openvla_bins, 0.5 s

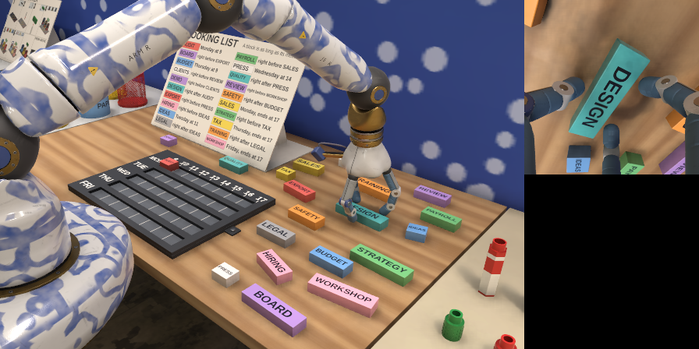R 203 65 983, 8 85 52, 71 -41 57, 58, tips 0 -37 146, 32 19 147, -32 18 147. Base. Camera 514, 1 -90 -44

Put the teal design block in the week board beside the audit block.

128 128 128 128 128 128 76 128 134 128 122 124 127 135 125 128 128 128 128
